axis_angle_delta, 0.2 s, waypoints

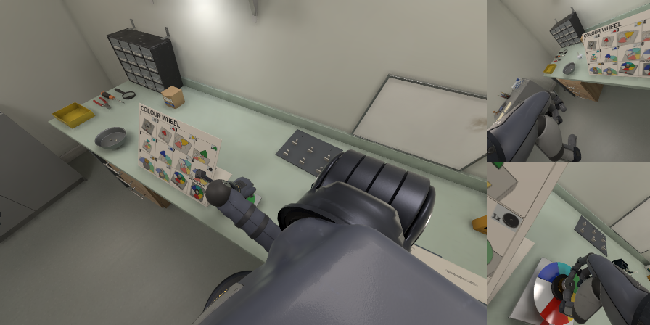R 344 -274 73, 0 0 -100, 12 -99 0, 11, tips 17 28 107, 18 64 108, 6 45 63, -10 43 56, -22 41 51. L 511 221 337, 0 0 -100, -92 39 0, 31, tips 16 -15 107, 16 -79 108, 6 -44 74, -10 -40 66, -21 -39 59. Head -45 52. Camera 103 -52 703, 44 -44 -79, -71 -71 0

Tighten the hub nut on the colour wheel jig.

right position: 0.1 0.1 0.0; gripper: 1.2; thumb: -0.1 -0.2 0.0; index: 0.0 0.2 0.0; middle: 0.0 0.0 0.1; ring: -0.1 0.0 0.0; little: 0.1 0.0 0.0
left position: 0.0 0.0 0.0; rotation: 0.18 0.12 -0.98 0.1; gripper: 3.2; thumb: 0.0 0.0 0.0; index: -0.1 0.0 0.0; middle: 0.0 0.0 -0.1; ring: 0.0 0.0 0.0; little: 0.0 0.0 0.0
